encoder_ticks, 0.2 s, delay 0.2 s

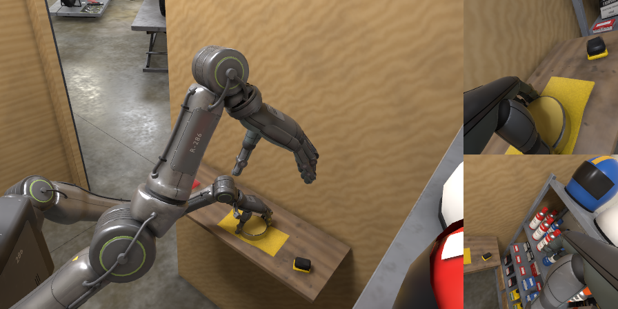R joints 123 10 34 14 -115 25, 710 15 630, 0 0 -100, 100 0 0, 114, tips 18 -13 147, 25 124 148, 5 125 149, -15 125 145, -33 123 122. L joints 40 29 87 15 -88 21, 790 410 25, 5 1 -100, -97 -25 -5, 106, tips 16 10 148, 25 -114 149, 4 -114 149, -15 -107 145, -33 -108 129. Torso joints 913. Camera 550 -547 1081, 11 80 -59, 99 -10 6
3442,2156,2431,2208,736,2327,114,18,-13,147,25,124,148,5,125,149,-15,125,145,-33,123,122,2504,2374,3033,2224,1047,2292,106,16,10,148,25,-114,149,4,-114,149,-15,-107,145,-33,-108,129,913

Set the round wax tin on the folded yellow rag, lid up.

3443,2156,2430,2208,736,2327,114,18,-13,147,25,124,148,5,125,149,-15,125,145,-33,123,122,2502,2373,3035,2223,1048,2293,108,16,11,147,25,-115,149,4,-115,149,-15,-108,145,-33,-109,129,913
